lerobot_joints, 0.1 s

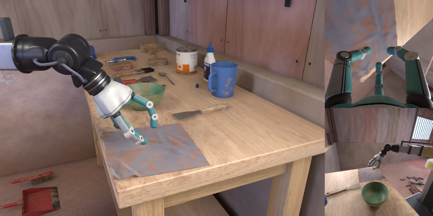R joints 27 80 78 10 -55 22, 722 -306 65, 57 -13 -81, 46 -76 45, 44, tips 0 -30 147, 25 15 147, -26 15 147. Torso joints 665. Camera 575 -876 378, 30 87 -39, 94 -34 -3
{"j1.pos": 27.2, "j2.pos": 79.7, "j3.pos": 78.5, "j4.pos": 9.8, "j5.pos": -55.5, "j6.pos": 22.5, "grip.pos": 31, "thumb_x.pos": 0.0, "thumb_y.pos": -30.0, "thumb_z.pos": 146.6, "index_x.pos": 25.5, "index_y.pos": 15.5, "index_z.pos": 147.1, "middle_x.pos": -26.1, "middle_y.pos": 15.0, "middle_z.pos": 146.6, "t1.pos": 664.6}

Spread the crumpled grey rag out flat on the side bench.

{"j1.pos": 22.4, "j2.pos": 86.5, "j3.pos": 85.3, "j4.pos": 6.6, "j5.pos": -54.0, "j6.pos": 46.1, "grip.pos": 31, "thumb_x.pos": 0.0, "thumb_y.pos": -30.2, "thumb_z.pos": 146.7, "index_x.pos": 25.5, "index_y.pos": 15.4, "index_z.pos": 147.0, "middle_x.pos": -25.8, "middle_y.pos": 14.9, "middle_z.pos": 146.5, "t1.pos": 666.0}
